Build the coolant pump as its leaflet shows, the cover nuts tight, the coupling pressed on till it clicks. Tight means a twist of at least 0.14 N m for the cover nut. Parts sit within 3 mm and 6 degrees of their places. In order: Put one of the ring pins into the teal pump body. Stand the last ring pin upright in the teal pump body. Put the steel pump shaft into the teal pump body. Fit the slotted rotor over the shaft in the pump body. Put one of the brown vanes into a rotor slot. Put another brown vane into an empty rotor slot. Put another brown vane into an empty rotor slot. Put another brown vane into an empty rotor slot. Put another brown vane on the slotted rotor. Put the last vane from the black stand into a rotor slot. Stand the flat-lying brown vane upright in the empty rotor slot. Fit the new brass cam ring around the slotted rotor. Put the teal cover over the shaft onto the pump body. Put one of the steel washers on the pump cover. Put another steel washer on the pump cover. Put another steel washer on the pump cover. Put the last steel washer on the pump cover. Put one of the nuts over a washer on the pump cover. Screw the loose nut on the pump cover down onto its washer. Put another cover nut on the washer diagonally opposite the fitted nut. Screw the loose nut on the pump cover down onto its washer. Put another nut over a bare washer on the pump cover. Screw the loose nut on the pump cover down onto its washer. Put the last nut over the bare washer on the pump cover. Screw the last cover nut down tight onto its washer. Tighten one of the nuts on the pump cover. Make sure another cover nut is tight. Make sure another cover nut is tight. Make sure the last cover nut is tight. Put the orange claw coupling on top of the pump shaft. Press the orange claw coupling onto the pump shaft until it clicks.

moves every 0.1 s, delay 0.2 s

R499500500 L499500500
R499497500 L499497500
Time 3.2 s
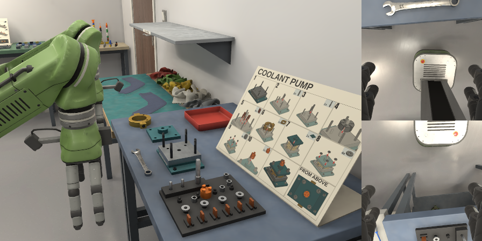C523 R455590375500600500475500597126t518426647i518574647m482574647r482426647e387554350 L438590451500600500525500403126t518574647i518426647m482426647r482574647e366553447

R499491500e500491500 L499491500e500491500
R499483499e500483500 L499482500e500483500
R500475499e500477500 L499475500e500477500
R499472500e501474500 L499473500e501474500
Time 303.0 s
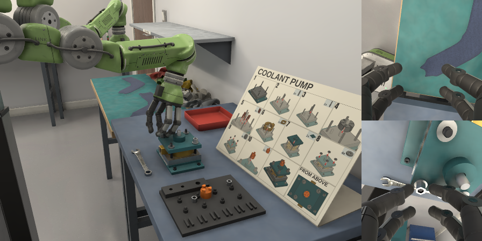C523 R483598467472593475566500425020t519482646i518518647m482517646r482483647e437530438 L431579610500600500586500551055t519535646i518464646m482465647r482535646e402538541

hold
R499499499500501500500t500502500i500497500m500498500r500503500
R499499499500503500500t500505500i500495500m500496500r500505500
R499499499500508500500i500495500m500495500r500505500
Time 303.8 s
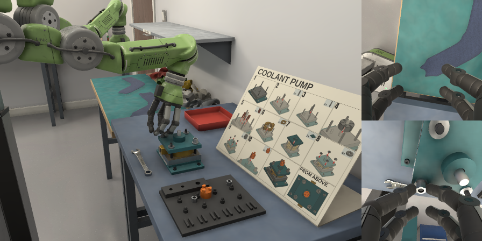C523 R482598468467593482548500412010t519487647i518513647m482512646r482489646e438531437 L431579610500600500586500551055t519535646i518464646m482465647r482535646e402538541

R499500503501552499500t500512494r500513493
R500499504501556499500t500515493i500478489m500484492r500516492
R501499504500557500500t500516493i500476488m500483491r500517491
R502499503500557500500t500517492i500475487m500482490r500518490
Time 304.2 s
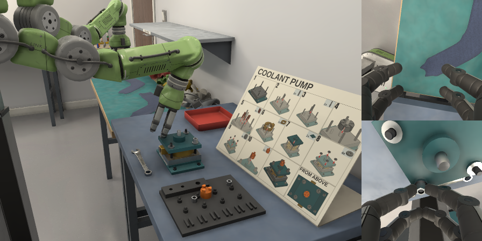C523 R482598470464593508479500402008t519487645i518511646m482506643r482495643e435538431 L431579610500600500586500551055t519535646i518464646m482465647r482535646e402538541

R503499503500556500500m500482491
R503499502500557500500t500516493i500476488m500483491r500517491
R504499501500557500500
R504500500500557499500t500514493i500477488m500484492r500515492
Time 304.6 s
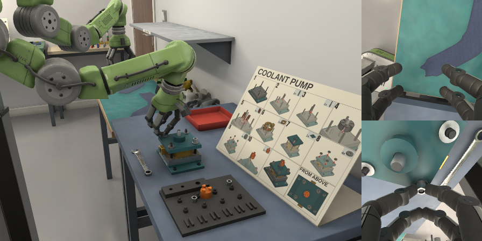C523 R483598472480593531415500448007t518488645i518511646m482506643r482495643e425549423 L431579610500600500586500551055t519535646i518464646m482465647r482535646e402538541

R504500499501557499500t500513494i500478489m500485493r500514493
R505500498501557500500t500512495i500479490m500487494r500513494
R505500497501557500500i500480491m500488494r500512494
R504500496500557500500t500511495i500481491
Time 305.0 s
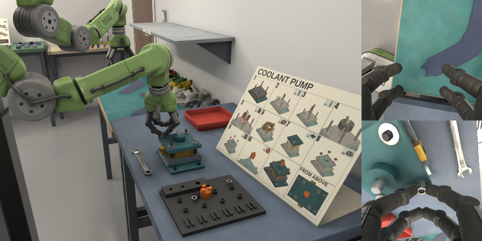C523 R486598473510593536404500527007t518488646i518512646m482506643r482495643e411555418 L431579610500600500586500551055t519535646i518464646m482465647r482535646e402538541

R504500495500557500500t500510496i500482492m500489495r500511495
R503500495501557500500t500509496i500483492m500490496r500510496
R502500494501557500500m500491496r500509496
R501500494500557500500t500508496i499484493m500492496r500508496
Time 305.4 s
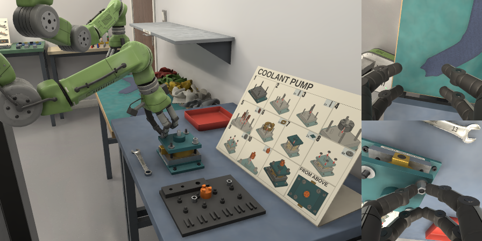C523 R489598471533593517453500588008t518488646i518512646m482506644r482495644e406557417 L431579610500600500586500551055t519535646i518464646m482465647r482535646e402538541

R500501494500557500500i499485493
R499501494500557500500t500507497i499485494m500493497r500507497
R498500494500558500500t500508497i499485494
R497500494500557501500t500510496i499483492m500490495r500510495
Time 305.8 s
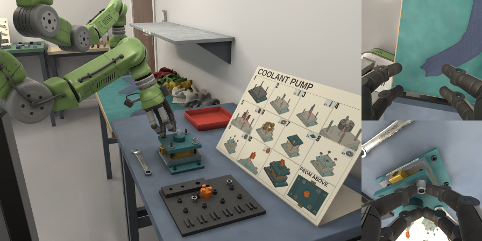C523 R489598468536593488532499595008t518488646i518512646m482506644r482495644e412556423 L431579610500600500586500551055t519535646i518464646m482465647r482535646e402538541

R496501495500557501500i499483492
R496501496500550501500i499484493
R496500496500543501500i499485494m500491496
R496500497500534501500
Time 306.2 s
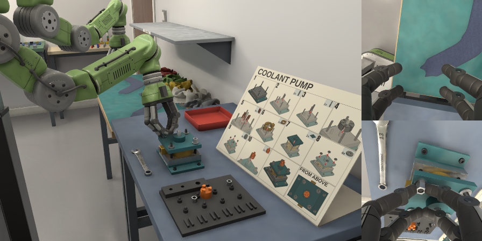C523 R487598466518593466589499545008t518487646i518511645m482506644r482495644e422553433 L431579610500600500586500551055t519535646i518464646m482465647r482535646e402538541

R497500498500525500500i499485493
R498500498500514500500
Ri499485494r500509496
Ri499486494
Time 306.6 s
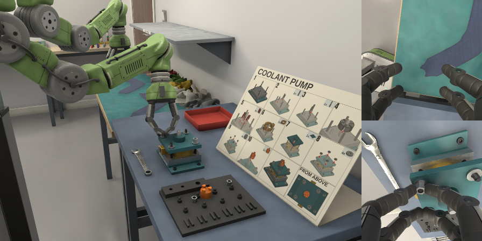C523 R486598466504592462600499510008t518487646i518511645m482506644r482495644e427550437 L431579610500600500586500551055t519535646i518464646m482465647r482535646e402538541

Ri499486494
Rt501508497i499489496m500493497r500507497
Rt500503499i500496499m500498499r500502499
R499500498500498500500t500499500i500501500m500501500r500499500
R499500498500493500500t500499500i500501500m500501500r500499500
R500501499500486500500t500498500i500502500m500502500r500498500
R501500500500476500500t500498500i500502500m500502500r500498500
